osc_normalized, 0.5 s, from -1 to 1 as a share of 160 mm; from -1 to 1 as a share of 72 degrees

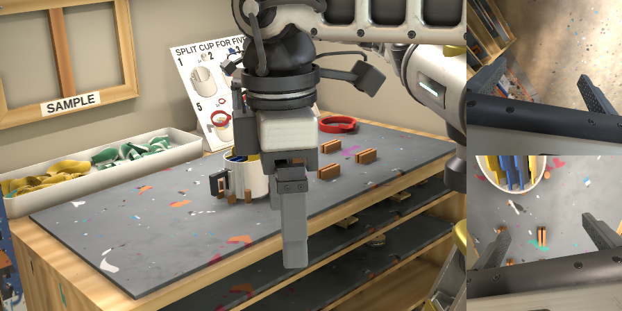R 331 -446 1004, 0 1 -100, 78 -63 0, 110. L 359 317 1119, 0 0 -100, 0 100 0, 110. Base. Camera 410 838 1377, -1 -94 -33, -100 3 -7

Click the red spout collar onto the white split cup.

[-0.461, -0.623, -0.132, 0.000, -0.001, 0.171, -1.00, 0.000, 0.000, 0.000, 0.000, 0.000, 0.000, -1.00, 0.000, 0.000, 0.000]
